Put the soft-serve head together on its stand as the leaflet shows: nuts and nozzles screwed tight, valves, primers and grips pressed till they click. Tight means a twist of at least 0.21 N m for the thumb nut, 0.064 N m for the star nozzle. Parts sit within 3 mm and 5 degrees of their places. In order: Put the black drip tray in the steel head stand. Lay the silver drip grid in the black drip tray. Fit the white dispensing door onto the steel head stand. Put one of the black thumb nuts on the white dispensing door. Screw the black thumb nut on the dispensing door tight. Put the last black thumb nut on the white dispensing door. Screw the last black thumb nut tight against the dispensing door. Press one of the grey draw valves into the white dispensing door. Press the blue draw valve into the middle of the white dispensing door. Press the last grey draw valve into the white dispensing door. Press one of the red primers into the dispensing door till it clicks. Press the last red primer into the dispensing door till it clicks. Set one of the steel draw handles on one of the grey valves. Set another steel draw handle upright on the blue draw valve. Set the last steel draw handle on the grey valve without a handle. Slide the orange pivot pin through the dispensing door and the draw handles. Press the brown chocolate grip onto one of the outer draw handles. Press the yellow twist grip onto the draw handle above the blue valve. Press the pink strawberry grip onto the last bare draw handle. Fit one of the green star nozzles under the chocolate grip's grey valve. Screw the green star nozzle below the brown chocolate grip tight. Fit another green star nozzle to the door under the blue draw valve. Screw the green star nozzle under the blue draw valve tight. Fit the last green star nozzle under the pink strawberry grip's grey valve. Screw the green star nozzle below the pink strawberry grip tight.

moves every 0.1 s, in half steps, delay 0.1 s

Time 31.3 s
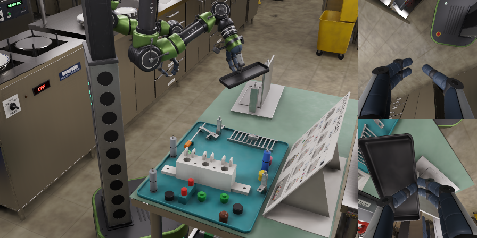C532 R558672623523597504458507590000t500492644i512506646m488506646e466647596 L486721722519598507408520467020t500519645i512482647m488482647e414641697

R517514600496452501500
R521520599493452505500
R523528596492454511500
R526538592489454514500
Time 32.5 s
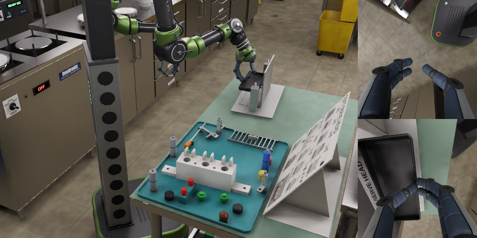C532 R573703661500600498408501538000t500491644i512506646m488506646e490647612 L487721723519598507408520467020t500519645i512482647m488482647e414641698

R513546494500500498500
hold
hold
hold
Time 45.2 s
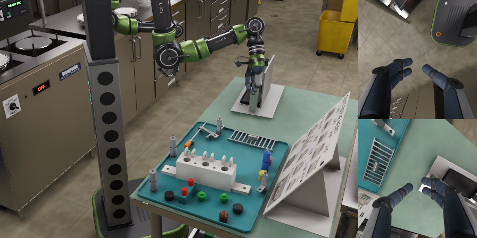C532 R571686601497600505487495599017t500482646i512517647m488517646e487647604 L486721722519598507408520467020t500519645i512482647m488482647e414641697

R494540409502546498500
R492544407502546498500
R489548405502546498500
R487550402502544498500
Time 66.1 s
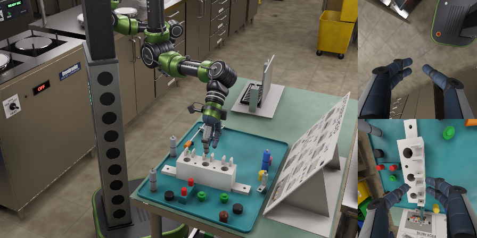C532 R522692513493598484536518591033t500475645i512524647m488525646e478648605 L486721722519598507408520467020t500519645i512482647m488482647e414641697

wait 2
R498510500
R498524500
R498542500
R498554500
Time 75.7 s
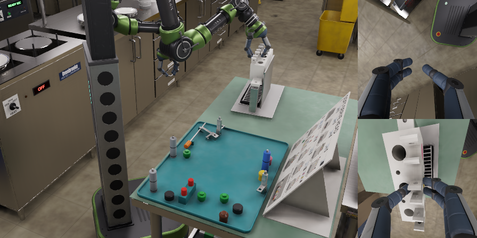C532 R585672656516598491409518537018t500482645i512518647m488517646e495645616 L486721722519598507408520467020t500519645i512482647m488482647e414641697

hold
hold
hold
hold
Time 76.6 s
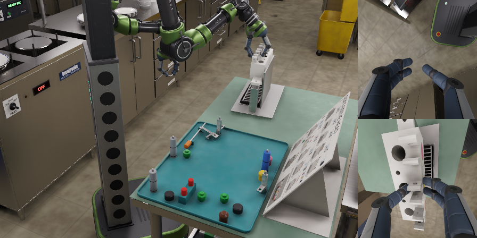C532 R585671656516598491409518536019t500482645i512517647m488517646e495645616 L487721723519598507408520467020t500519645i512482647m488482647e414641697

R500492500500500498500
R502492502500502498500
R501492504500504498500
R499494506500506498500
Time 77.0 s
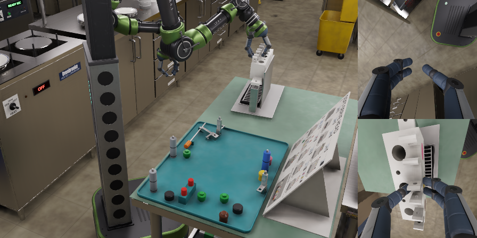C532 R585671656515598491408518536019t500482645i512518647m488517646e496645616 L486721723519598507408520467020t500519645i512482647m488482647e414641697

R497494506
R495494505500500498500
R493492503
R494492501500496498500
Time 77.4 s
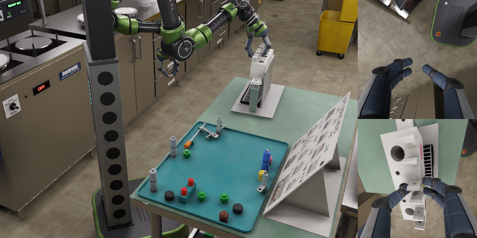C532 R585671657515598491409518538019t500482645i512517647m488518646e496645617 L487721722519598507407520467020t500519645i512482647m488482647e414641697

R492492499500494498500
R493492495
R493494493
R497494491
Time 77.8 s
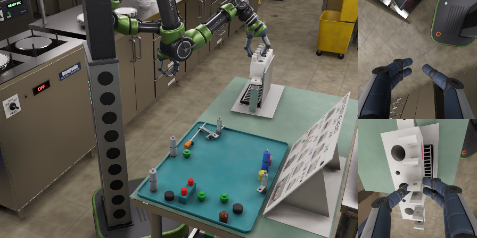C532 R585671657516598491408518536019t500482645i512517647m488517646e495645616 L487721723518598507408520467020t500519645i512482647m488482647e414641697

R501494494500502500500
R503494496498504500500
R504494499498506500500
R504496501
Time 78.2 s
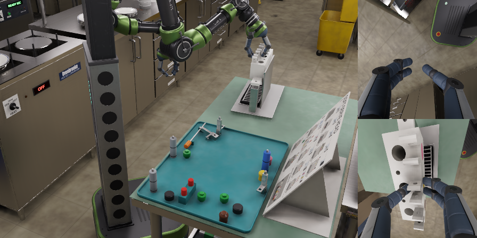C532 R585671656515598491409517536019t500482645i512517647m488517646e495645616 L486721722519598507408520467020t500519645i512482647m488482647e414641697

R502494502500502498500
R499494504
R497494506500496498500
hold
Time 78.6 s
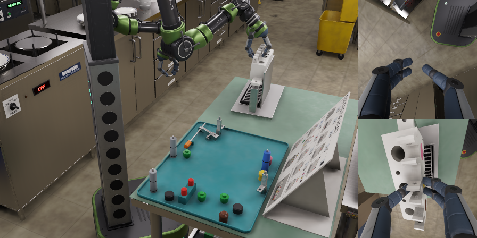C532 R585671656515598491409517538019t500482645i512517647m488517646e496645617 L486721723519598507408520467020t500519645i512482647m488482647e414641697

R495494503500494498500
R493492503
R491494503
R492494501498500498500
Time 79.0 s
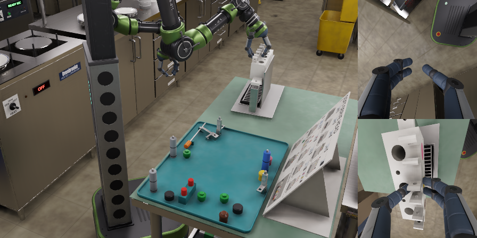C532 R585672657515598491408517536019t500482645i512517647m488517646e496645616 L487721722519598507407520467020t500519645i512482647m488482647e414641697

R494494499498504498500
R497494495
R499496496
R498500498
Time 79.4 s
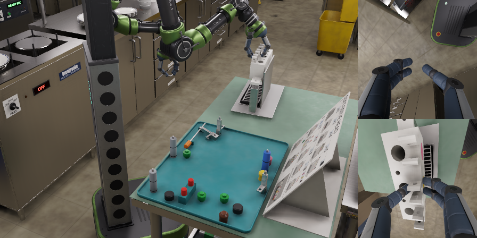C532 R585672657516598491409518537019t500482645i512517647m488517646e495645616 L487721723519598507408520467020t500519645i512482647m488482647e414641697

R498504500
R498506500
R496508499
R496508497
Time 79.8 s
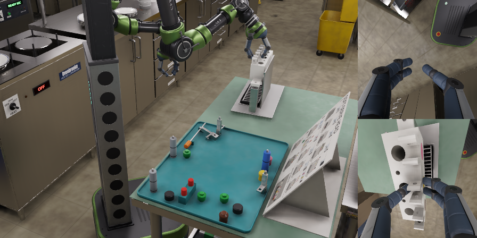C532 R585673657516598491409518537019t500482645i512517647m488517646e495645616 L487721722519598507408520467020t500519645i512482647m488482647e414641697

R496510497
R498508498
R498508500
R498504500
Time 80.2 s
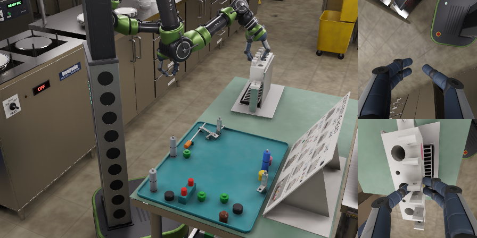C532 R585676656516598491409518537019t500482645i512517647m488517646e494646616 L487721723519598507408520467020t500519645i512482647m488482647e414641697

R498504500
R498494500
hold
hold
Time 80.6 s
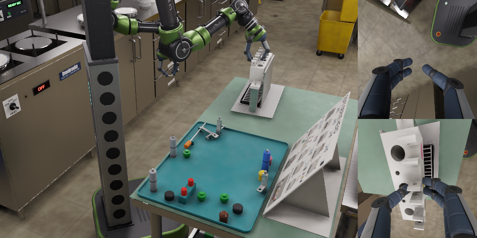C532 R585676656516598491409518537018t500482645i512517647m488517646e494645616 L486721722519598507408520467020t500519645i512482647m488482647e414641698

hold
hold
hold
R498500500500500500500t500512496i500490497m500490496
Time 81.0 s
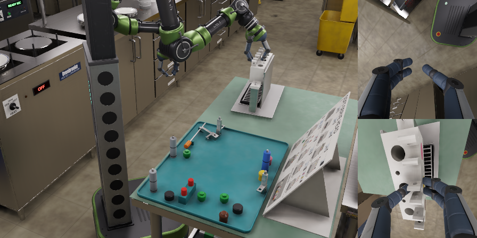C532 R585676656516598491409518537019t500482645i512517647m488517646e494646616 L487721722519598507408520467020t500519645i512482647m488482647e414641697

Rt500501500i500499500m500499500
Rt500499500i500501500m500501500
Rt500498500i500503500m500503500
Rt500497500i500504500m500504500
Rt500497500i500504500m500504500
hold
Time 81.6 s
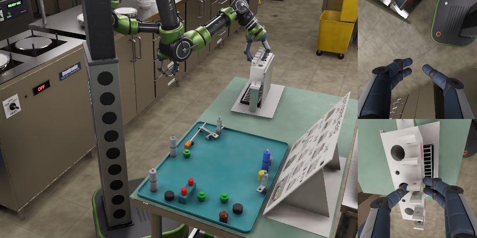C532 R585676656515598491409518537025t500478646i512520647m488520646e495645616 L486721723519598507408520467020t500519645i512482647m488482647e414641697

Ri500502500
hold
Rt500499500
R498492498
R496482499
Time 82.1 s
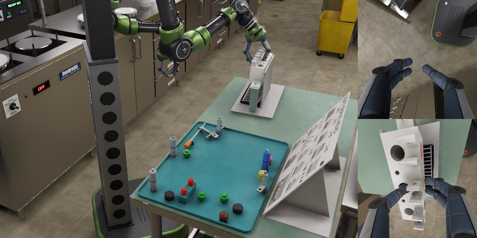C532 R585676656515598491409518537030t500476646i512523647m488523646e495646616 L486721723519598507408520467020t500519645i512482647m488482647e414641697

R496462499m500501500
R496438499
R493422482502502500500
R487422449502506500500
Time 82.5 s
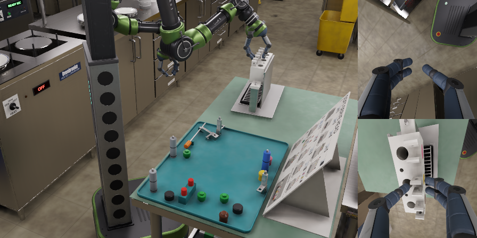C532 R585669656516598491409518537031t500475646i512523647m488524647e495645617 L486721723519598507408520467020t500519645i512482647m488482647e414641697

R479438411502512502500
R473462381500518502500
R467486368501522504500
R467504368501524504500
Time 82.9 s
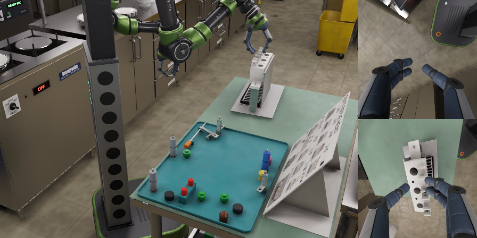C532 R581659642514599491412517544031t500475646i512523647m488524647e494646613 L486721723519598506408520467020t500519645i512482647m488482647e414641697

R466514370501526504500
R466520372500528502500
R464522370502528502500
R462526369502530502500
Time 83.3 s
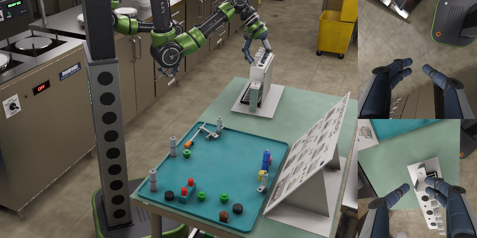C532 R576662619510599490419514557031t500475646i512523647m488524647e486647606 L486721722519598507408520467020t500519645i512482647m488482647e414641697

R463528367502530502500
R465532368502532502500
R469534368502532502500
R470534371502532502500
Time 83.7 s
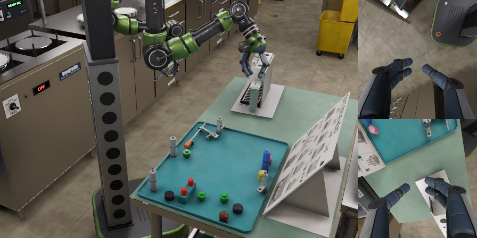C532 R570667597507599491430511571031t500475646i512523647m488524647e476648603 L486721722519598507408520467020t500519645i512482647m488482647e414641697

R472534373502532502500
R472534373502534502500
R470536373502534502500
R470538371502534502500
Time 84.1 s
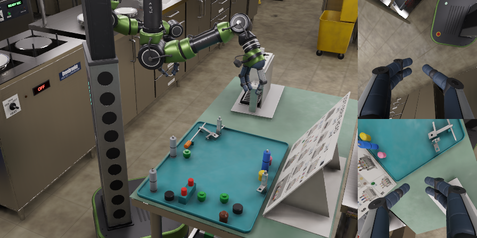C532 R566673575504600492445509583031t500475646i512523647m488524647e473648604 L486721722519598507408520467020t500519645i512482647m488482647e414641697

R470538373502534502500
R472538373502534502500
R474536375502534502500
R476536374504534501500
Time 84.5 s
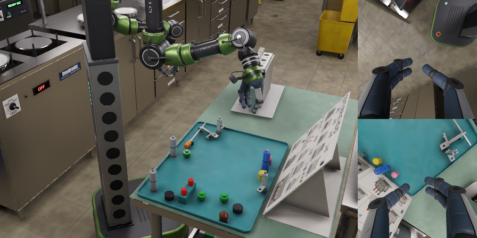C532 R561680553501600494463506593031t500475646i512523647m488524647e476648604 L486721722519598507408520467020t500519645i512482647m488482647e414641697

R474538373504534501500
R472538371502532500500
R470538371502532500500
R470538371502532500500
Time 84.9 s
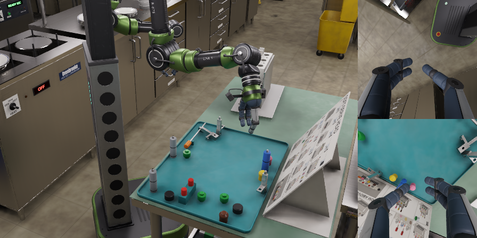C532 R557686532500600497481503598031t500475646i512523647m488524647e483648600 L486721722519598507408520467020t500519645i512482647m488482647e414641697

R468538370502532500500
R468538370502530500500
R468538372502530500500
R470538373502528500500
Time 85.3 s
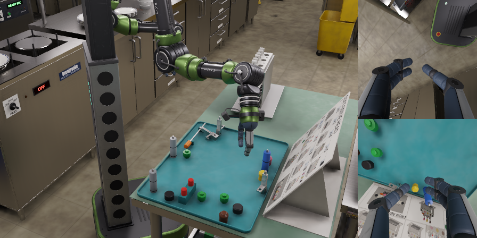C532 R552693509499600500500500600031t500475646i512523647m488524647e491646591 L486721722519598507408520467020t500519645i512482647m488482647e414641697

R472540375502528500500
R472542375500526500500
R471546379500524498500
R474548386500522498500
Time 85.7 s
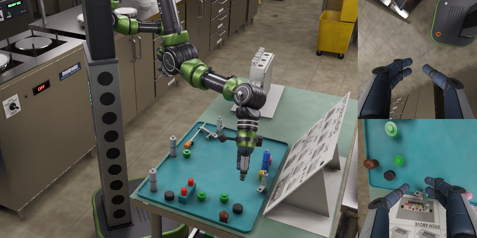C532 R547701488499600502516498599031t500475646i512523647m488524647e499642576 L486721722519598507408520467020t500519645i512482647m488482647e414641697

R477548402500518498500
R483544426500514500500
R488534451
R496520475498504500500
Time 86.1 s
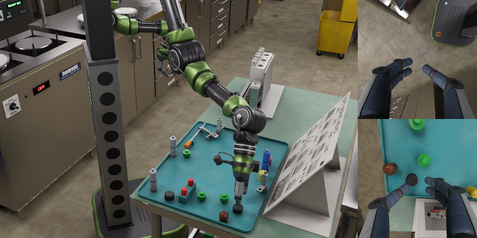C532 R543709472500600504526496596031t500475646i512523647m488524647e504634561 L486721722519598507408520467020t500519645i512482647m488482647e414641697

R497506491
hold
hold
hold
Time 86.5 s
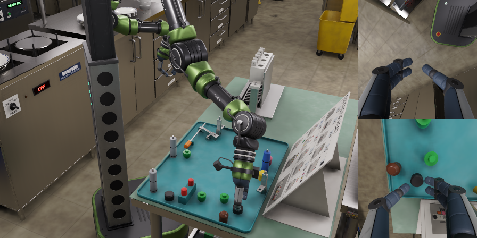C532 R543711470500600503527497596031t500475646i512523647m488524647e506631557 L486721722519598507408520467020t500519645i512482647m488482647e414641697

hold
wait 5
R499498504
hold
R499498504
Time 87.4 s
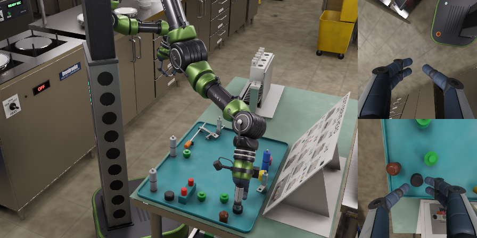C532 R543711470500600503527497596031t500475646i512523647m488524647e506631557 L486721722519598507408520467020t500519645i512482647m488482647e414641697

hold
hold
R496506501t500494500i500507500m500506500
R491516503
R490528500
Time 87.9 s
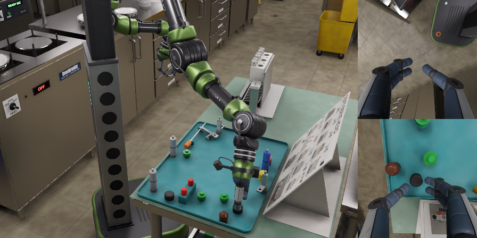C532 R543711470500600503527497596033t500474646i512524647m488525647e505631557 L486721722519598507408520467020t500519645i512482647m488482647e414641697

R490534500
R494530499
R496522501
hold
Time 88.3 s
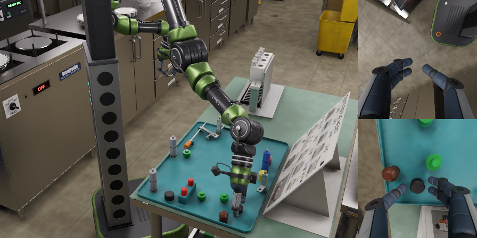C532 R542717470500600503528497596043t500470646i512530647m488530647e506630556 L486721722519598507408520467020t500519645i512482647m488482647e414641697

hold
hold
Rt500505500i500495500m500496500
Rt500506500i500494500m500495500
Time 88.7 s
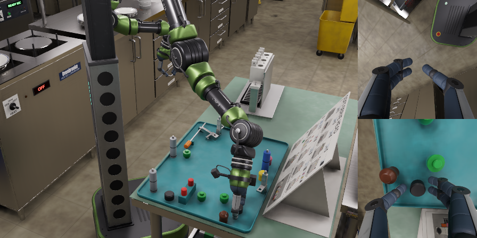C532 R542718470500600503527497596043t500470646i512530647m488530647e506630555 L486721722519598507408520467020t500519645i512482647m488482647e414641697

Rt500506500m500495500
Rt500506500i500494500m500495500
Rt500506500i500494500m500495500
Rt500506500i500494500m500495500
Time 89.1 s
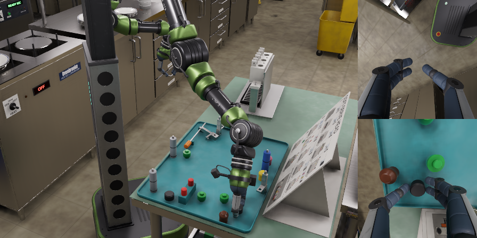C532 R542718470500600503527497596029t500477646i512523647m488524647e506630555 L486721722519598507408520467020t500519645i512482647m488482647e414641697

Rt500506500i500494500m500495500
Rt500501500i500494500m500500499
Rt500504498i500497499m500497499
Rt500509496i500494497m500493498
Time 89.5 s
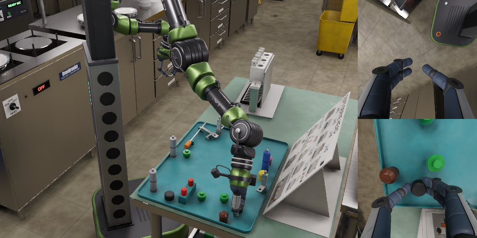C532 R542718470500600503527497596024t500479647i512519648m488522647e506630555 L486721722519598507408520467020t500519645i512482647m488482647e414641697

Rt500514494i500492496m500490497
R500490500t500511496i500493497m500492498
R498480502
R498464502m500491498
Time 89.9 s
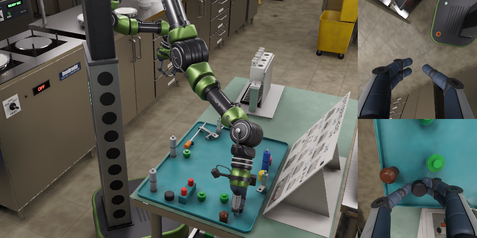C532 R542718470500600503527497596022t500482645i512519647m488522647e506630555 L486721722519598507408520467020t500519645i512482647m488482647e414641697

R498452502
R498460500
R498478502
hold
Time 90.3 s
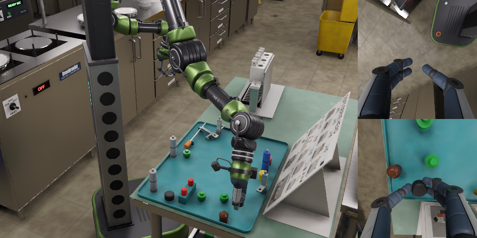C532 R542712470500600503527497596022t500482645i512519647m488522647e505632558 L486721722519598507408520467020t500519645i512482647m488482647e414641697

hold
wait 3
Rt500509498i500492498
hold
hold
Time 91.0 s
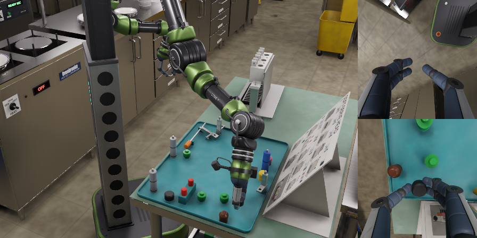C532 R542711470500600503527497596022t500481645i512519647m488522647e505632558 L486721722519598507408520467020t500519645i512482647m488482647e414641697

hold
hold
hold
R503482517500498500500
R508466536500496500500
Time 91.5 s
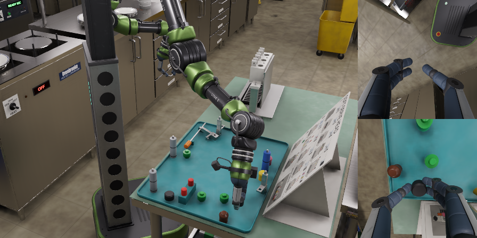C532 R542711470500600503527497596022t500481646i512518647m488522647e505632558 L486721722519598507408520467020t500519645i512482647m488482647e414641697

R516452568500490500500
R522446591500484500500t500510496m500491497
R529444611500478500500t500512496i500492497m500490497
R534446618500476500500t500513495i500491497m500489496
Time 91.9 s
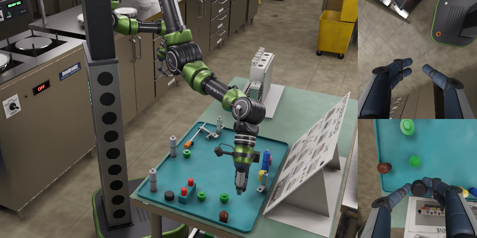C532 R545704481500600502521498598022t500481646i512518647m488522647e502637567 L486721722519598507408520467020t500519645i512482647m488482647e414641697

R537448624500474500500i500490496m500488496
R540450627502472498500
R540450627502470498500
R541450625502470498500
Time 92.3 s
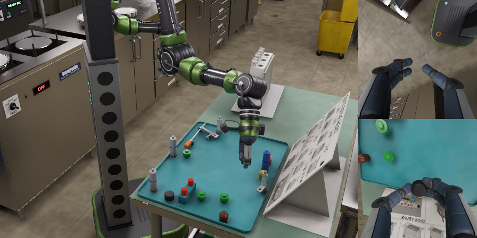C532 R551695502500600502506498600021t500481645i512518646m488522647e496644582 L486721722518598507408520467020t500519645i512482647m488482647e414641698

R538448627502470500500
R536448628502468500500
R534450630502468500500
R532454628502466498500
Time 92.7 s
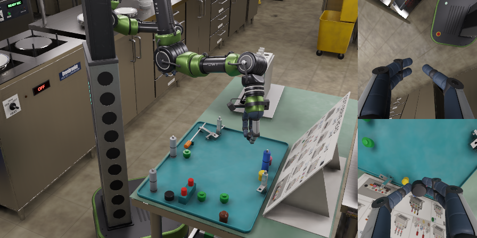C532 R558686523499600502488498599021t500481645i512518646m488522647e491646593 L486721722519598507408520467020t500519645i512482647m488482647e414641698

R532454628502466498500
R534456628504466501500
R536454628504466501500
R538454629502466500500
